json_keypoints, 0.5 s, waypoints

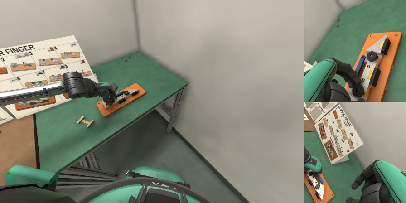R 498 123 427, 0 0 -100, 26 97 0, 8, tips 15 31 125, 15 63 125, 6 43 74, -10 40 66, -21 39 59. L 415 284 55, -1 -1 -100, -98 -17 1, 29, tips 15 -25 124, 24 -69 125, 6 -69 125, -10 -40 66, -21 -39 59. Base. Camera 127 14 452, 61 12 -78, 17 -99 -2
{"right": {"points": [497.8, 123.0, 546.8, 494.2, 109.5, 426.8, 501.3, 136.2, 426.8], "thumb": [14.7, 30.8, 124.5], "index": [15.4, 63.2, 125.5], "middle": [6.5, 43.5, 74.1], "ring": [-10.1, 40.4, 66.1], "little": [-21.4, 38.8, 59.3]}, "left": {"points": [415.3, 284.6, 174.7, 390.5, 279.7, 54.9, 438.7, 288.2, 54.6], "thumb": [15.1, -25.1, 124.4], "index": [23.7, -69.1, 124.9], "middle": [6.4, -68.9, 125.1], "ring": [-9.7, -40.3, 65.7], "little": [-21.0, -39.2, 59.5]}, "base": [0.0, 0.0, 0.000]}

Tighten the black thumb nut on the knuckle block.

{"right": {"points": [498.3, 122.7, 546.6, 494.7, 109.6, 426.6, 501.7, 135.8, 426.6], "thumb": [14.6, 30.8, 124.5], "index": [15.3, 63.1, 125.4], "middle": [6.4, 43.4, 74.1], "ring": [-10.2, 40.6, 65.4], "little": [-21.2, 38.8, 59.3]}, "left": {"points": [415.7, 283.4, 172.5, 400.6, 270.2, 52.5, 431.5, 296.8, 52.6], "thumb": [15.1, -29.1, 124.4], "index": [23.7, -65.1, 124.9], "middle": [5.9, -65.2, 125.2], "ring": [-9.8, -40.3, 65.4], "little": [-21.2, -39.4, 59.4]}}
